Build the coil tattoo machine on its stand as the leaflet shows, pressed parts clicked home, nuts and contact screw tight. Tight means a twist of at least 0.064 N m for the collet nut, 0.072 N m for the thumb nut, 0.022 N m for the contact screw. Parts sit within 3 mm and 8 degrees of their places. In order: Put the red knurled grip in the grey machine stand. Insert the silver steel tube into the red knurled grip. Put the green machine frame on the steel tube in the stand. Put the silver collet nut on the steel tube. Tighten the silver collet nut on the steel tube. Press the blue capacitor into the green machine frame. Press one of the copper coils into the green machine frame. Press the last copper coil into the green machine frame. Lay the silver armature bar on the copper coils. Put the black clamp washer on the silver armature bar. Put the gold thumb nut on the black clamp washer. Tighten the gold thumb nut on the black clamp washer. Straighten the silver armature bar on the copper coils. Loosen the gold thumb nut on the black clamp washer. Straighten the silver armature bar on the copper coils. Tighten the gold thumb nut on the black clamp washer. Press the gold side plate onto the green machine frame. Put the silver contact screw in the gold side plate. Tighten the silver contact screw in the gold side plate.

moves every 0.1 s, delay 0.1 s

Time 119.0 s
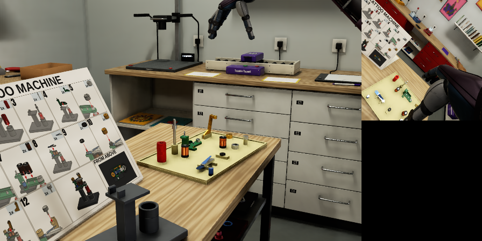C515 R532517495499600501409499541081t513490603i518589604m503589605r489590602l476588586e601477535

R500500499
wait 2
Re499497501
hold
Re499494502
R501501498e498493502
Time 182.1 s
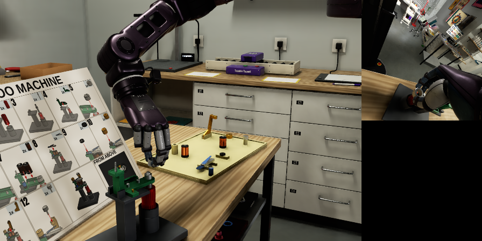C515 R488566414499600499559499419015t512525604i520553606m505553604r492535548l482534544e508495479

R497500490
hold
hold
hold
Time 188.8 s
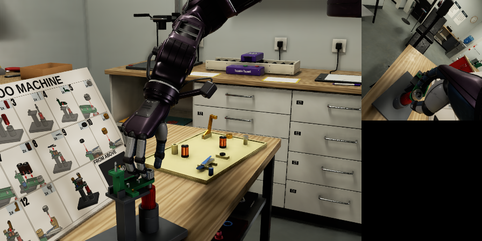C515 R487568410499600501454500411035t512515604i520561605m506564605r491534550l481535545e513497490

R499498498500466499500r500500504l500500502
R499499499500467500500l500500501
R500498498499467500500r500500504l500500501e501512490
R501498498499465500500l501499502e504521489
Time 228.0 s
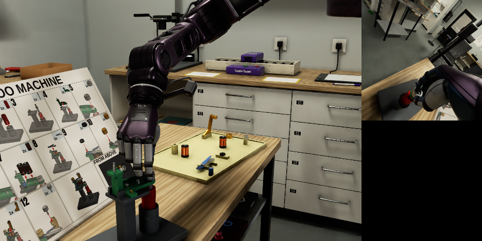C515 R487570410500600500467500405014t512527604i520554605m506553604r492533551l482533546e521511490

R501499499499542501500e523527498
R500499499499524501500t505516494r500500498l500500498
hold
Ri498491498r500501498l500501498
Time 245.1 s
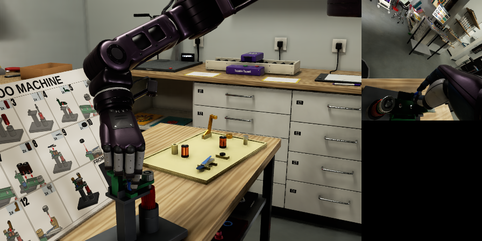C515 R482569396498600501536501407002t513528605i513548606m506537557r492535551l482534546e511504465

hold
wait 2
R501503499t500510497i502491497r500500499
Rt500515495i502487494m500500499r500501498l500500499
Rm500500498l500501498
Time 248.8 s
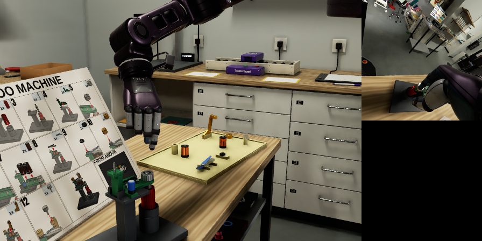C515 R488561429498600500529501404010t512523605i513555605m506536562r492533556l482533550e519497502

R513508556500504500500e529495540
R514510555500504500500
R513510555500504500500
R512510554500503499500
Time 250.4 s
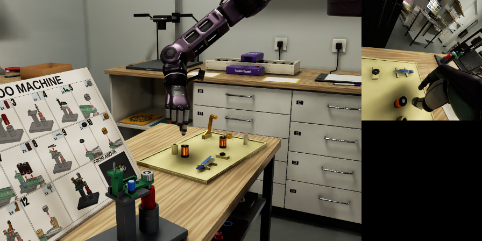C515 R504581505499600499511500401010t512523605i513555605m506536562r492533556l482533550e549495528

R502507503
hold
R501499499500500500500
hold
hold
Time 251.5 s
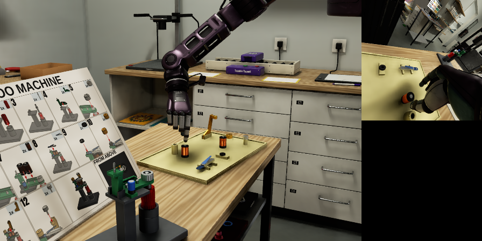C515 R505584507499600499511499401042t512506607i515575607m504546590r492533556l482533550e549497528

Ri505509497m502532507
Rm502517500
hold
R500500499t500506501i500498500m501494500
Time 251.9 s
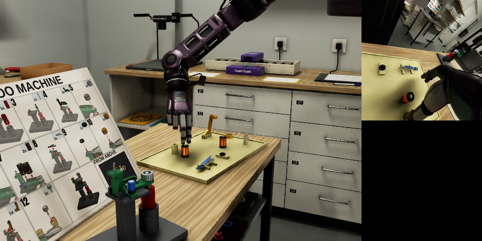C515 R505584507499600499511499401081t512490603i520586605m505587605r492533556l482533550e549497528

R501503499t500516501i500490500m500488500
R502506499m500488500
R503508500t500512500m500488500
R502508500t500511500i500493499m500488500
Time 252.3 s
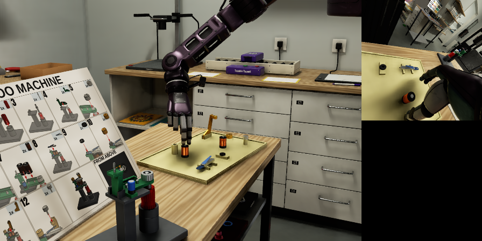C515 R505585507499600499511499401059t512505605i520576606m505577605r492533556l482533550e549498527

R501510500t500506500i500490500m500488500
R501512499t500506500i500489500m500495500
R501512499t500504500i500495500m500495500
R501510499i500496500
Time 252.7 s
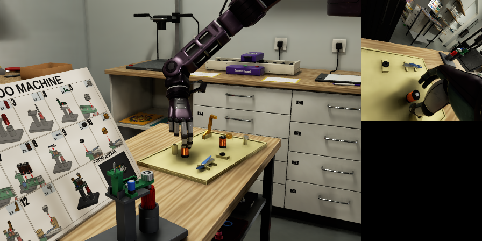C515 R506590507499600499511499401040t512513605i520566606m505565605r492533556l482533550e548502525

R501506500t501500500i500499500m500499500
R501502499t501505499i500495499m500497499r500501499l500500499
Rt500502500i500498500m500499500r500501500l500500501
Rt500506499i500497499m500497499r500500498l500500499
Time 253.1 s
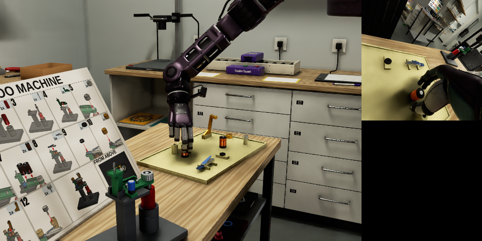C515 R506592507499600499511499401033t513516604i520562605m505562605r492534555l482533549e547503524

Rt500503500i500496500m500496500r500500501l500500501
Rt500504500i500495500
Rm500497501r500500501
Rt500503500i500496500m500496500
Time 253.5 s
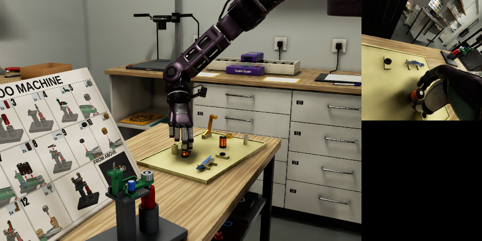C515 R506592507499600499511499401025t513520604i520558605m505558605r492534556l482533550e547503524

Rt500503500i500496500m500496500
Rt500504500i500496500m500495500
Ri500496500m500496500
Rt499503500i500495500m500496500
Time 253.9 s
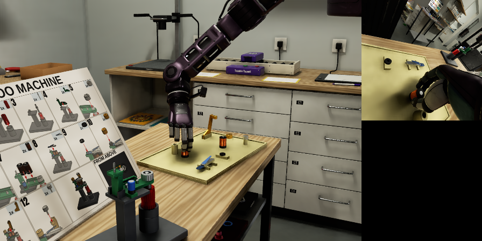C515 R506592507499600499511499401017t513524604i520553605m505554605r492534556l482533550e547503524

Rt499501500m501500500
Rt500499500i500495500m500501500
R500497499t500504499i500499499m500498499
R500494498t501508498i499498499m500496499r500500498l500500498
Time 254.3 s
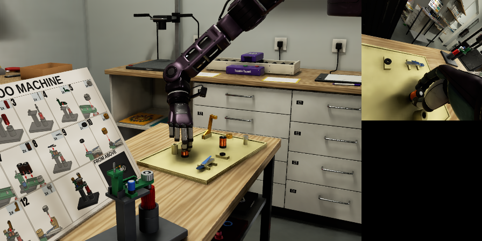C515 R506592507499600499511499401016t513523605i520550606m505553605r492534556l482533550e547502524

R500490499t501506499i499500499m500497499
R501489499i499499499r500500497
R501491500t500505499i500498499m500497499l501500498
Rr500500498
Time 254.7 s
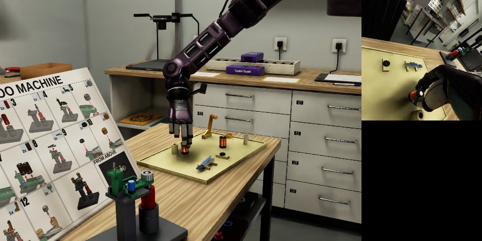C515 R506589507499600499511500401014t513525604i520551605m505552605r492534553l482533548e549500526

Rt500506499r500500498l500500498
Ri499497500m500496499
Rt500507498r500501498l500501498
R499497493i499496499m499495498
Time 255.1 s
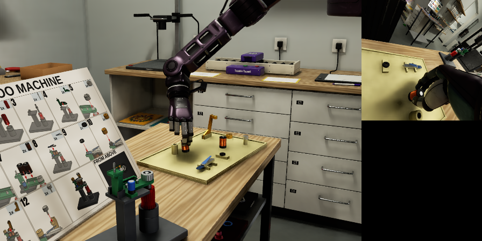C515 R506588507499600499511499401014t513525605i520550605m506552606r492534551l482533546e549500526

R496491483r500501498e496493502
R493485470500498500500l500501499
R490481458500497500500
R488480449500497501500
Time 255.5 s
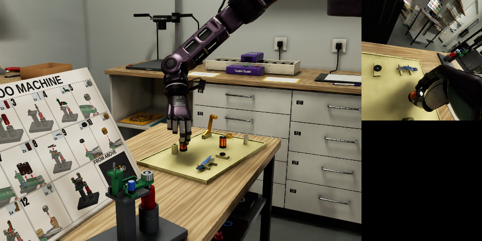C515 R504584499499600499512500401013t513525604i520550605m505552605r492535549l482534545e547497527

R488480446499496501500
R488482448499496501500
R488483450499496500500e480499488
R488483449500496501500
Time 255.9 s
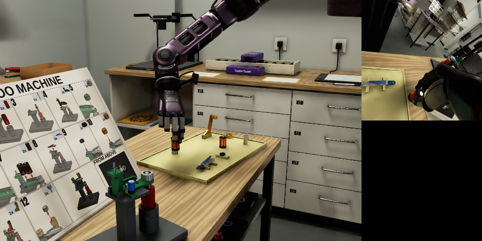C515 R498577478498600499518499402013t513525604i520550605m505552605r492535549l482535544e540496523

R488483448500496501500
R488483446499496501500
R487484446499497501500
R487485446499497501500
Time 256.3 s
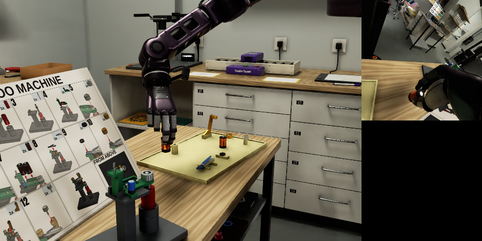C515 R493570458497600498523499403013t513525604i520550605m505552605r492535549l482535544e530498515

R488484446500496501500e472499470
R489483446500496501500
R489482445499496501500
R489482444499496501500
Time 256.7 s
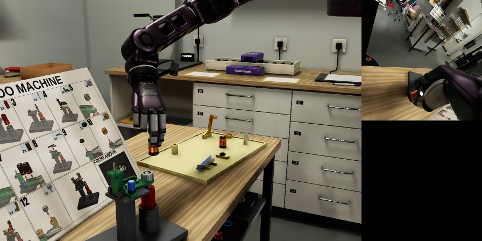C515 R487564436497600498528499404013t513525604i520550605m505552605r492535549l482535544e519498502

R490483445500496501500
R489486447500497501500e479496457
R489489450500497501500e482496456
R490491456499497501500e486497460
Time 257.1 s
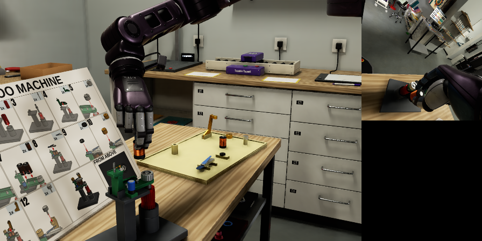C515 R482558414496600497533499406013t513525604i520550605m505552605r492535549l482535544e510497484

R492493466
R495496478500499501500
R499498489
hold
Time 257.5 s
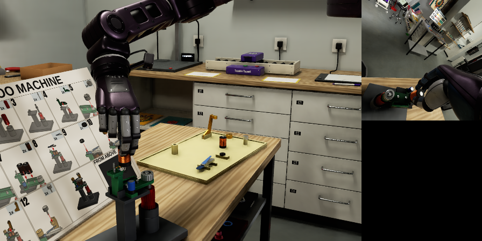C515 R479556402496600497536499407013t513525604i520550605m505552605r492535549l482535544e508496474

hold
hold
hold
R503501499499500500500
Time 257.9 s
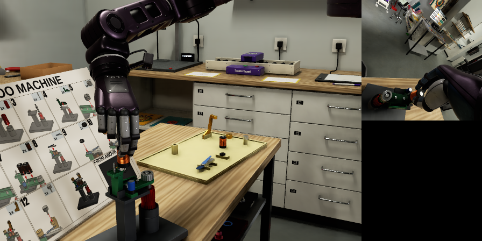C515 R479556402495600497536499407013t513525604i520550605m505552605r492535549l482535544e508496474

R504503499
R503507499
R502510498
R502512498
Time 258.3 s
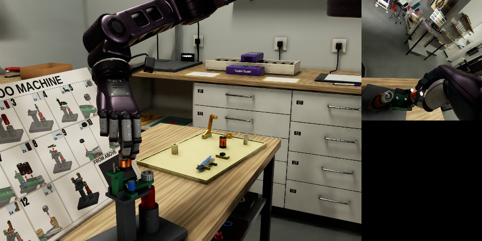C515 R479559401495600496536498407013t513525604i520550605m505552605r492535549l482535544e509498474

R502512499
R502512500
R502511500
R501510500
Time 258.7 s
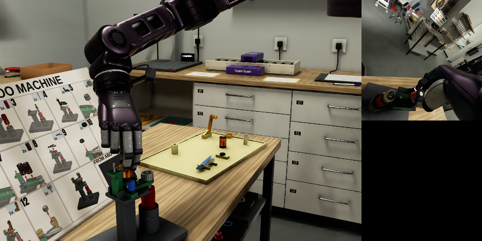C515 R480562401495600495536497407013t513524604i519549605m504550603r492535549l482535544e510500473

R501509500t499508498i500499500m501499501r499501499l500500499
R501511501
R501512502
R501513502t500510498i500498499m500499502
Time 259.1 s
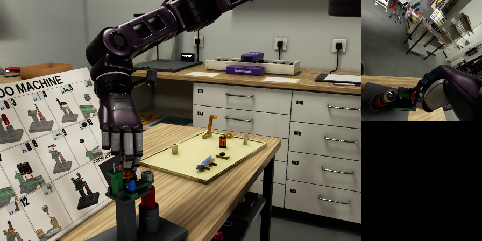C515 R480563401494600494536497407013t513523605i520548605m505549601r491536548l482535544e510501473

R501514502
R501514502
hold
hold
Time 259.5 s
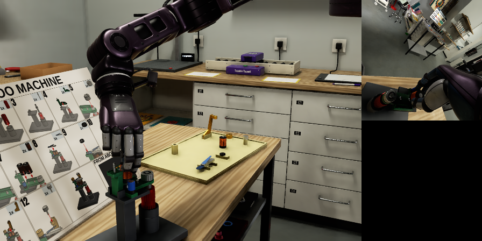C515 R480563401494600494536497407013t514522605i520547604m504548600r491536548l482535543e510501473

R500512503505500499500
R500510503507500499500
hold
hold
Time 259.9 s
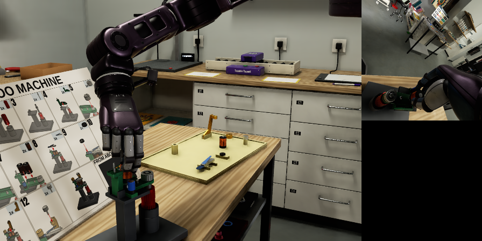C515 R480563401494600498536501407013t514522605i520547604m504548600r491536548l482535543e509500472

R500512504
R500514504
R500516503
R500518503
R500519504
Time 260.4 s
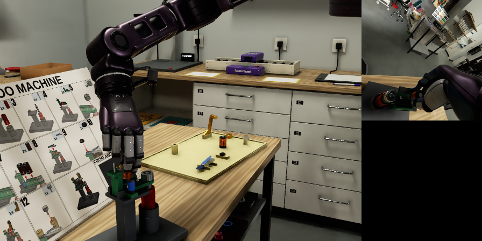C515 R480563400493600498536500407013t514521605i520547604m504548599r491536548l482535543e509501471

R500519505
hold
hold
R500515504507500498500
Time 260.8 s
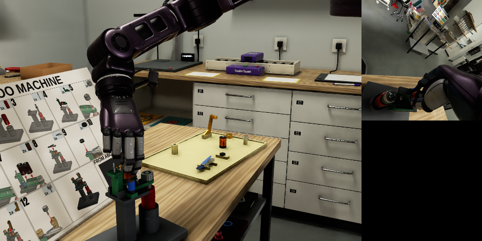C515 R480564400493600497536500407014t515520605i520547604m504547598r491536548l482535543e510501471

R500512504509500497500
R500512504
hold
R500514505503500499500
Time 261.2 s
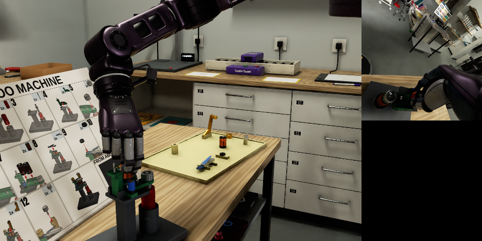C515 R480563400494600503536505407014t515520605i520547604m504547598r491536548l482535543e509500469

R500516505
R500519505
R500521505
R499522506
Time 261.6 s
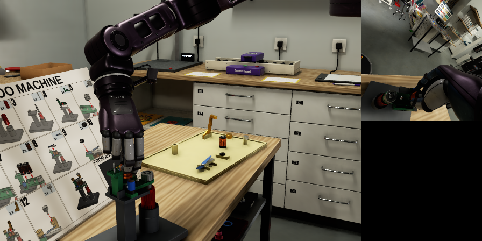C515 R480564400494600503536505407014t515520605i520546604m504546597r491536548l482535543e509500469

R499522506
R499522507
hold
hold
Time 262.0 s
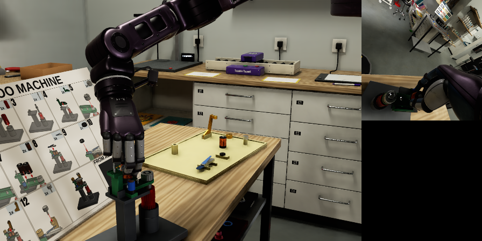C515 R480564400493600503536505407014t515519605i520546604m504545595r491536548l482535543e509500469

R499518508505501495500
R499515508506500493500
R499515508505500494500
hold
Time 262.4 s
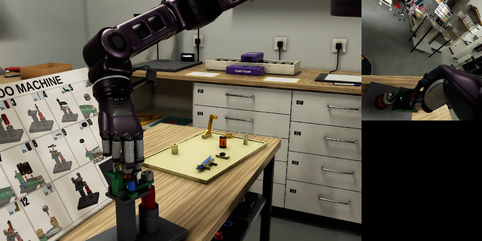C515 R480564400497600505537506407014t515519605i520546604m504545596r491536548l482535543e509500467

R500518508
R500519507
R500521507
R500523508
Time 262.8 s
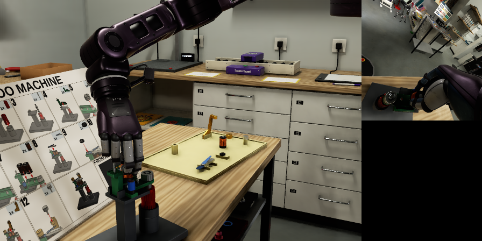C515 R480564400498600505536505407014t515519605i520546604m504545596r491536548l482535543e509500466

R500525508
R500525508
hold
hold
